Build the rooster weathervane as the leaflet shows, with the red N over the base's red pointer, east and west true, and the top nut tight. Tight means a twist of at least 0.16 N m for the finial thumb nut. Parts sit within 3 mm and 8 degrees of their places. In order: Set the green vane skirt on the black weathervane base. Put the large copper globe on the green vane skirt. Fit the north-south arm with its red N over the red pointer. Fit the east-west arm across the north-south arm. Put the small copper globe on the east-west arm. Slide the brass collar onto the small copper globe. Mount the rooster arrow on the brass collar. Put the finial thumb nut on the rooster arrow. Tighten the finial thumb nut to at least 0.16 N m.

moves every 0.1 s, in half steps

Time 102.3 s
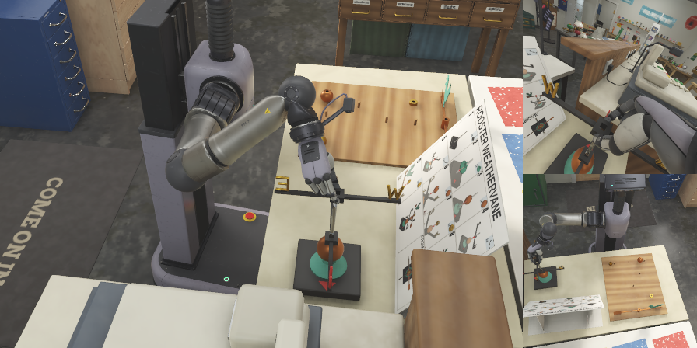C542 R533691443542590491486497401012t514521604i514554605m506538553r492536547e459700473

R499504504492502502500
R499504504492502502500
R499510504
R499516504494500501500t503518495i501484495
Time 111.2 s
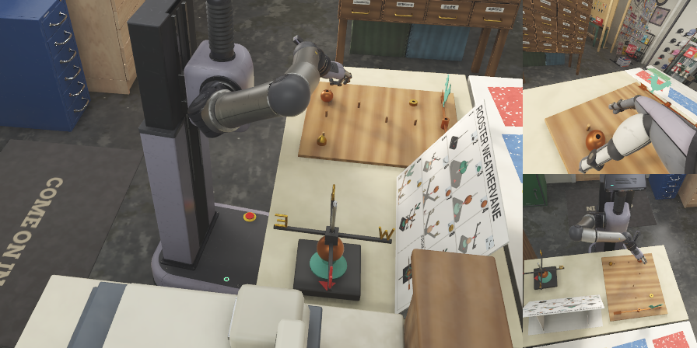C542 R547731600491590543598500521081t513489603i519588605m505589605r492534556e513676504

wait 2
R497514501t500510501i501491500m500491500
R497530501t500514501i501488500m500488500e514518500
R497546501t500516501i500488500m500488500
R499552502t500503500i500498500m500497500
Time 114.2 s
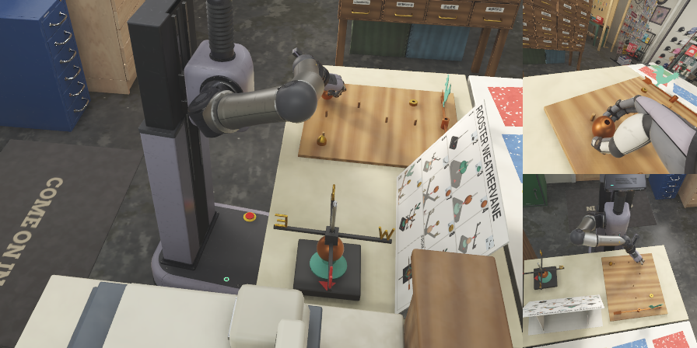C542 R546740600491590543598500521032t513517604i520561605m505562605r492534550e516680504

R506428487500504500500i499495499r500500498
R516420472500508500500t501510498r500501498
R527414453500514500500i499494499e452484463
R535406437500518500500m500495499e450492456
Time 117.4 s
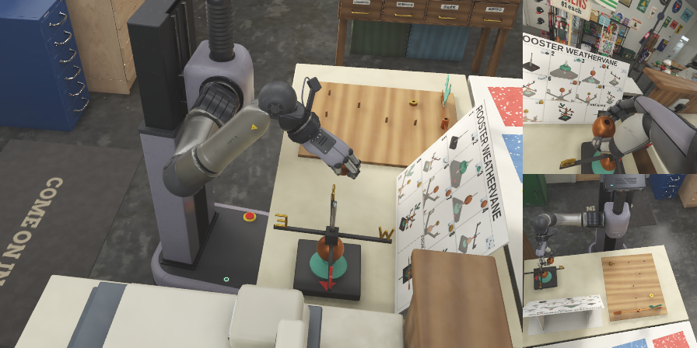C542 R537688458531590531569501428032t512517604i520561605m505561605r491537547e457704472

R473500404498518499500
R480500426498514499500
R488498453499510502500
R494498477
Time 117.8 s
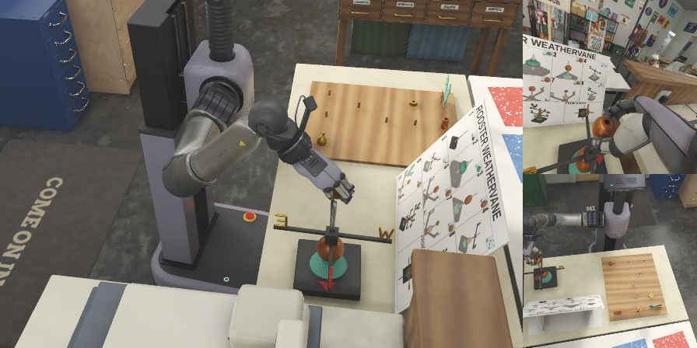C542 R533688444534590528562500422032t512517604i520561605m505561605r491537547e457704472

hold
hold
R501498503498500499500
hold
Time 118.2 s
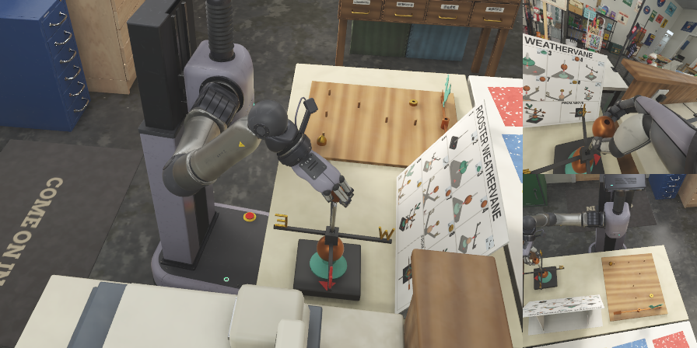C542 R533688443534590527562500421032t512517604i520561605m505561605r491537547e457704472

hold
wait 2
R499502504501500498500
R498506506502500497500
R500510507503500495500
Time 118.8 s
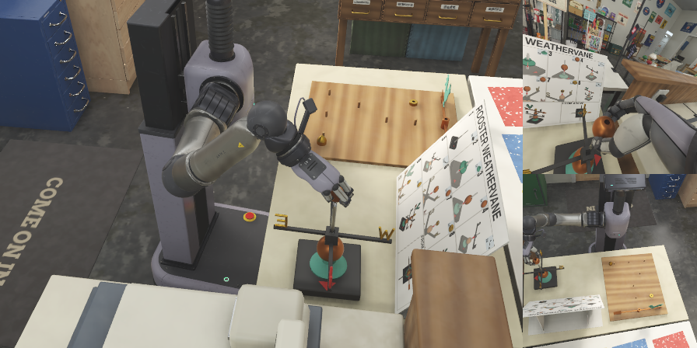C542 R533689443535589527562500421032t512517604i520561605m505561605r491537547e457705472

R500514507503500495500
R501518506
R501522503
R501528503
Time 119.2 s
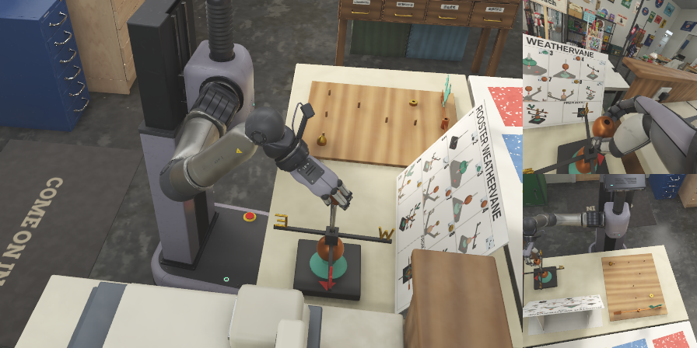C542 R533691444537588529561500421032t512517604i520561605m505561605r491537547e455708472

R499536502
R499550502
R499562502
R501572503
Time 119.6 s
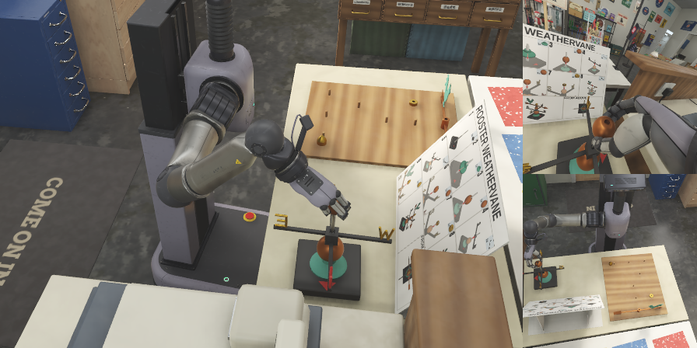C542 R533698444537588529562500421032t512517604i520561605m505561605r491537547e452713472

R501576503
R501564503e473534508
R501548503
R499528502
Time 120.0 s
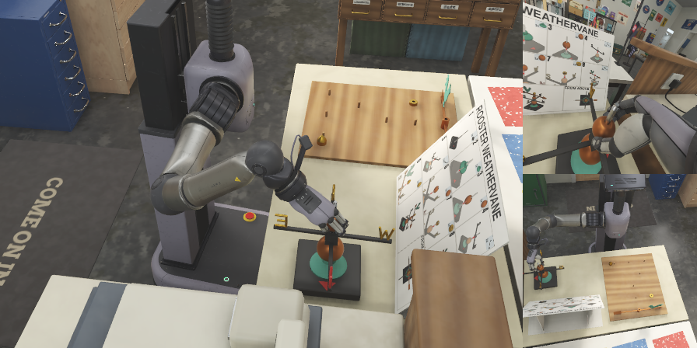C542 R533711444537588529562500421032t512517604i520561605m505561605r491537547e448719474

hold
hold
Rt502511498i500494499m500495499
hold
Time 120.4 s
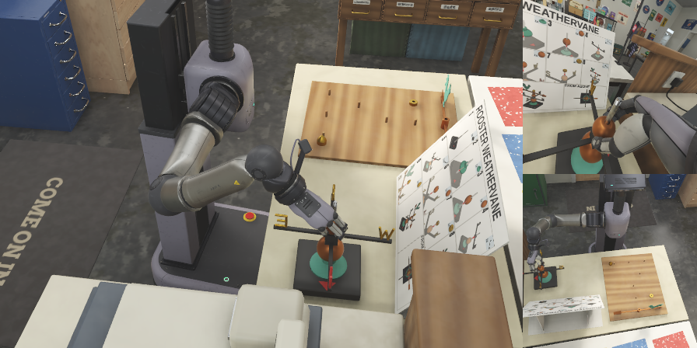C542 R533712444537588529562500421032t512517604i520561605m505561605r491537547e447720474

hold
Rt501506499i499497499m500497499
Rt499500500i499500500m500500499
Rt499498500i500502500m500502500
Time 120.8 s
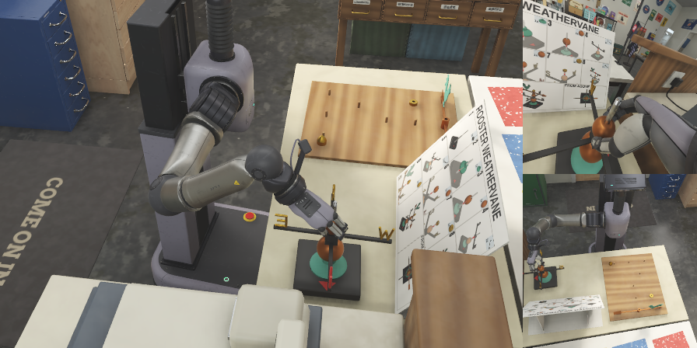C542 R533712444537588529562500421033t513516604i520562605m505562605r491537547e447720474

Rt500497500i500503500m500503500
R502498501t500496500i500504500m500504500
Rt500492500i500507500m500508500r500499502
Ri500507500r500499504
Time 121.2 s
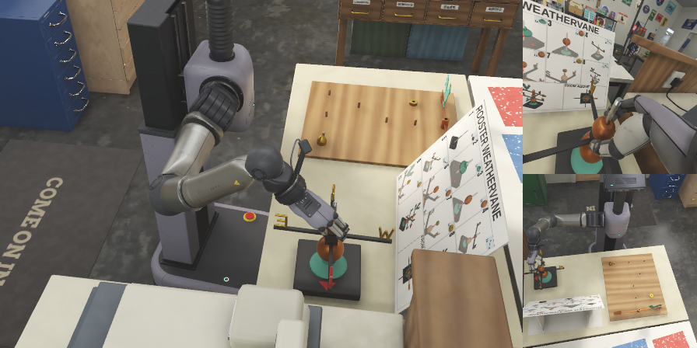C542 R533712444537588529562500421045t512510604i520568605m505568605r491536548e447720474

Rr500499504
R501498503r500499505
hold
Rr501499504
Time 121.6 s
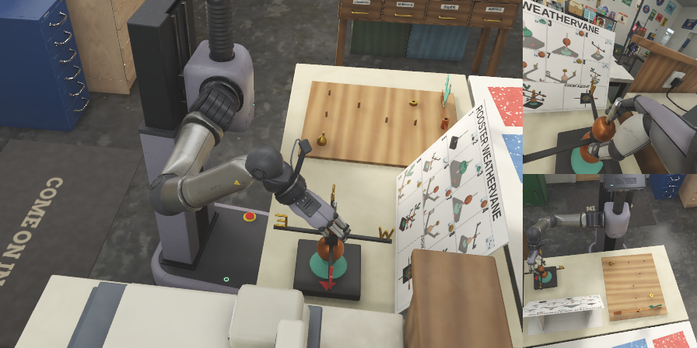C542 R533712444537588529562500421051t512507604i520571605m505571605r491535553e447720474

hold
R498490499
R492474494
R483454489
R477434484
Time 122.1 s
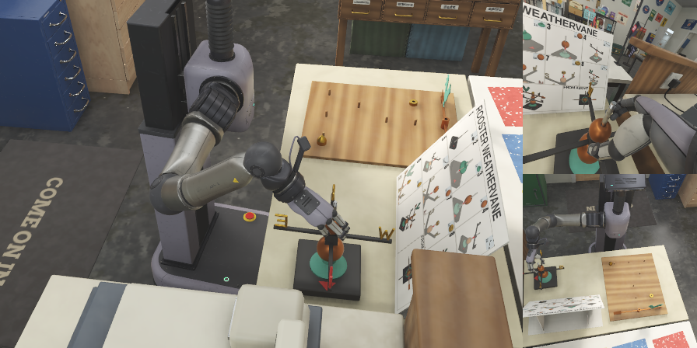C542 R532709443537588529561500421052t512507604i520571605m505571605r492534555e448719473

R472418481
R470410480
R472408484500498500500
R479408495499496502500
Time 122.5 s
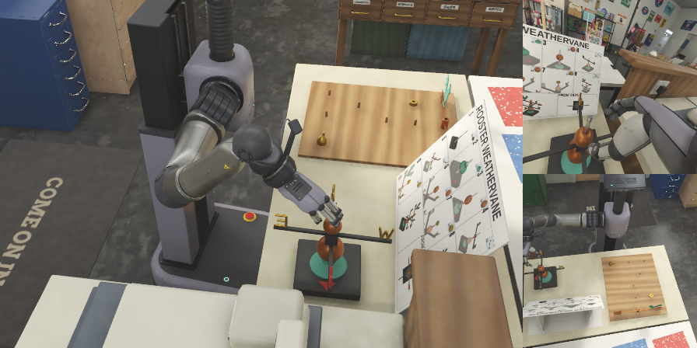C542 R528697439537588529562500421052t512507604i520571605m505571605r492534555e452712472

R499418523496490502500t500501500i500499500
R525438563493482503500
R547458595492476504500t500504500i500498500m500499500
R561472613491472506500t501508500i500496500m500497500r500500499
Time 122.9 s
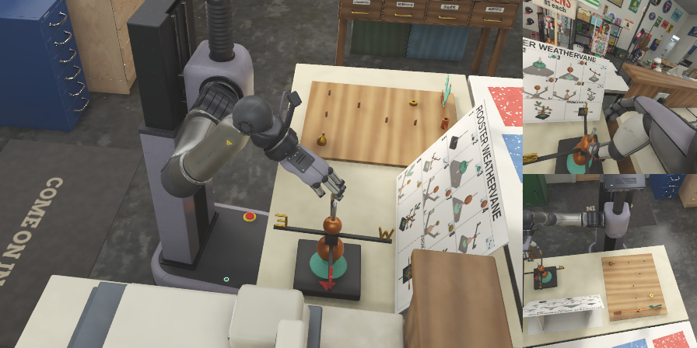C542 R529684446534589530568499427050t512508604i520570605m505571605r492534555e457704472

R567480622491470506500t500502500i500498500m500499500r499500500
R570482625491470506500t500505500i500496500m500497500r500500499
R570484625491470506500t500498500i500500501m500499500r500500501
R569484623491470506500t500499500
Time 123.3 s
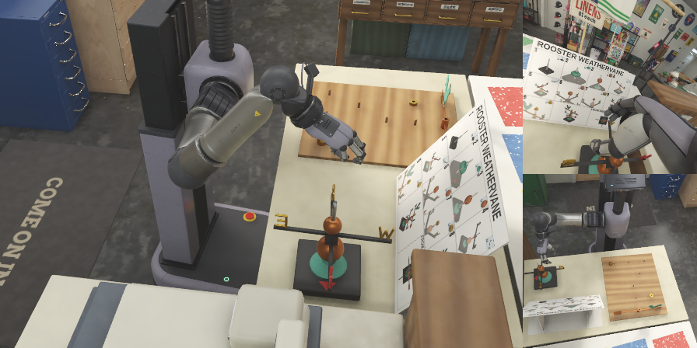C542 R539681464526592530578498438042t513513604i520567605m505569605r492534555e461698473

R568484625491470506500t500499500i499500500m500499500
R568484625491470506500i500499499e553452514
R568484625491470506500t500503500i500498499e560452519
R570486625492470504500t500507500i500497500m500497500r500500498
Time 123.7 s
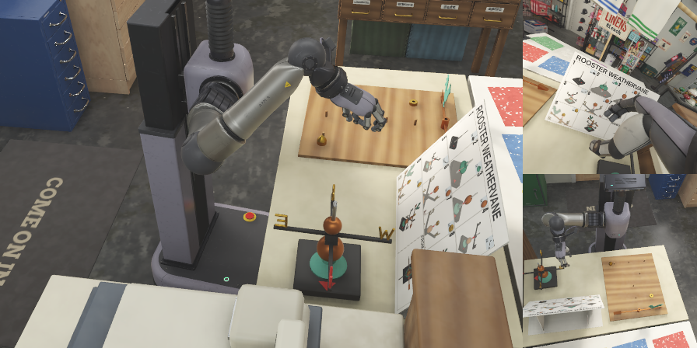C542 R550679484517594528588498452043t513512604i520567605m505568605r492534556e470690475

R569490626492470504500t500501500i500499500m500499500r500499500
R568496625492472504500t500505499i500497500m500497500r500500499
R568506625491472503500t500498500i501500500m500499500r500500501
R568514625491470503500i500501500e567466536
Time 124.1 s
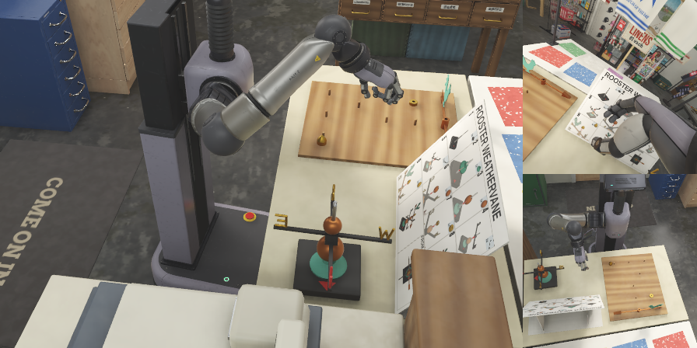C542 R562678507509596525595499470035t513517604i520564605m505565605r492534555e480681480

R566522624489470502500i500501500e569472537
R564532623490470501500e571478538
R564540620490472501500e568484539
R562548619491472499500e569488541
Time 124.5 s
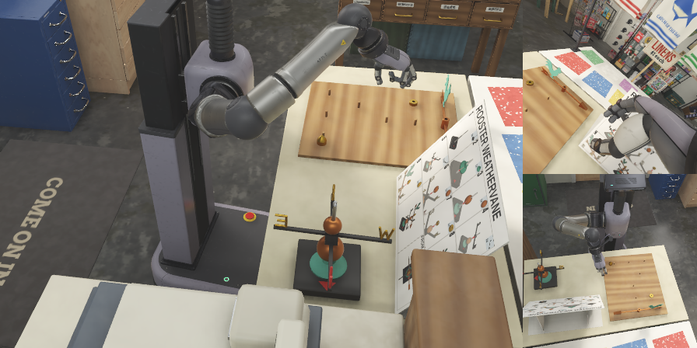C542 R573683527504598520599499487038t513514605i520565605m505565605r492534556e492677487

R562554616491474499500e569492544
R560558615491474499500e569496549
R559562612491474499500e571500552
R558562614491472499500e572504558
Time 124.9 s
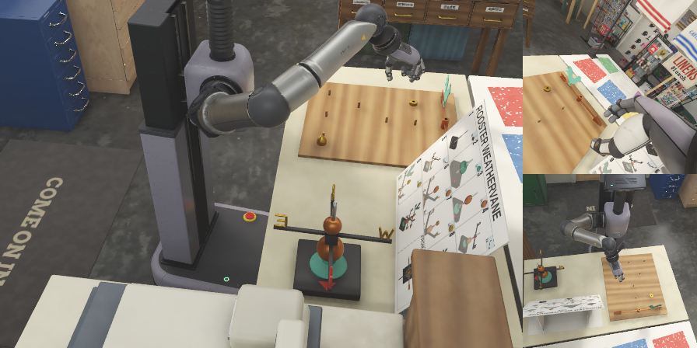C542 R584692546501599515600499502038t513514605i520565605m505565605r492534556e504675495

R558562614491472499500e572508565
R558560614491474496500e572510572
R558560614491474496500e571516577
R558560614489474498500e568522585
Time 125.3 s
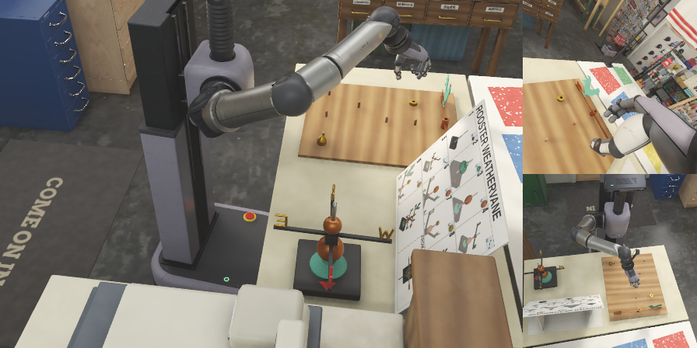C542 R594703565500600509598498518038t513514605i520565605m505565605r492534556e516677507

R558562614491474499500e568528592
R558562614491474499500e563534600
R555564612492474497500e558540604
R554568609491474496500e550546608
